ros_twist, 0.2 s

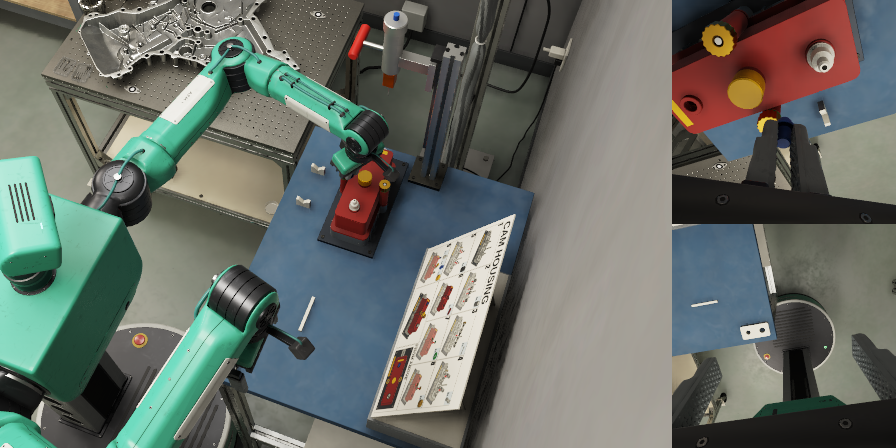R 501 -18 524, 0 0 -100, 0 -100 0, 110. L 464 553 185, -18 11 -98, -55 -84 1, 11. Base. Camera 747 -351 1672, -16 45 -88, 94 34 1

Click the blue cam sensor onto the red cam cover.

right_twist: {linear: {x: 0.000, y: 0.000, z: 0.000}, angular: {x: 0.00, y: 0.00, z: 0.00}}
right_gripper: {position: 0.110}
left_twist: {linear: {x: 0.056, y: 0.203, z: 0.044}, angular: {x: -0.01, y: 0.00, z: -0.40}}
left_gripper: {position: 0.000}
cmd_vel: {linear: {x: 0.000, y: 0.000}, angular: {z: 0.00}}
